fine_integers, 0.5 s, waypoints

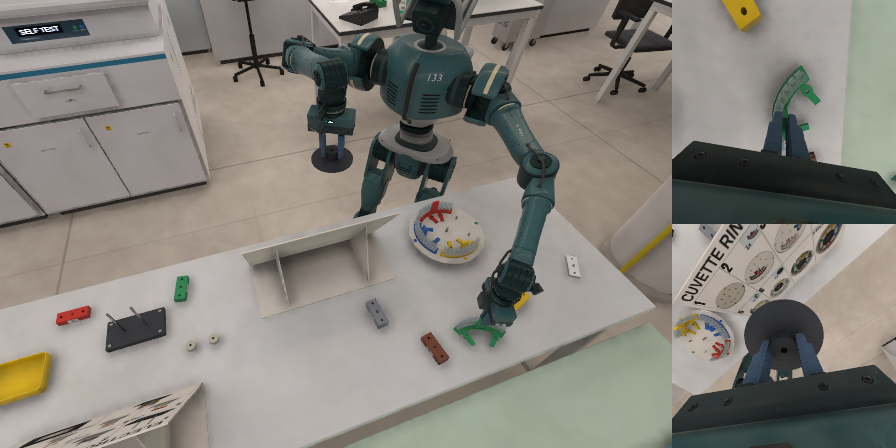R 517 -60 366, -1 0 -100, 35 -94 -1, 34. L 583 461 68, 1 1 -100, 89 46 1, 7. Base. Camera 1149 330 937, -56 -33 -76, -52 86 1
51652,-5996,36596,-30860,-5655,81,3362,58260,46141,6752,16341,26804,138,671,0,0,0

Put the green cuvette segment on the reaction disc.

51592,-6009,36657,-30862,-5655,67,0,55453,41617,13385,22605,21863,53,0,13,-13,1
